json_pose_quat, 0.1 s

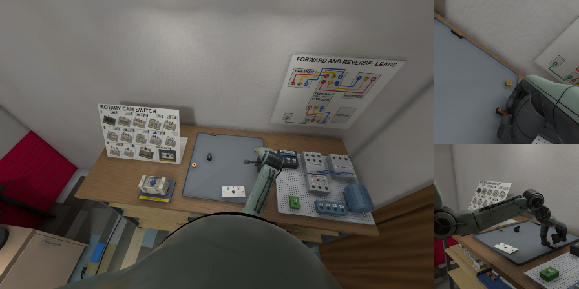R 640 -106 3, -1 0 -100, 100 -3 -1, 8, tips 22 36 128, 24 74 130, 8 53 89, -14 48 79. Base. Camera 103 15 833, 60 13 -79, 21 -98 0
{"arm": {"position": [0.640, -0.106, 0.003], "rotation": [0.003, -0.718, -0.696, 0.001], "gripper": 0.008, "thumb": [0.022, 0.036, 0.128], "index": [0.024, 0.074, 0.130], "middle": [0.008, 0.053, 0.089], "ring": [-0.014, 0.048, 0.079]}, "base": [0.000, 0.000, 0.000]}

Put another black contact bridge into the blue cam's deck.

{"arm": {"position": [0.640, -0.106, -0.001], "rotation": [-0.003, -0.709, -0.706, 0.000], "gripper": 0.005, "thumb": [0.022, 0.037, 0.128], "index": [0.024, 0.074, 0.131], "middle": [0.008, 0.053, 0.090], "ring": [-0.014, 0.048, 0.080]}}
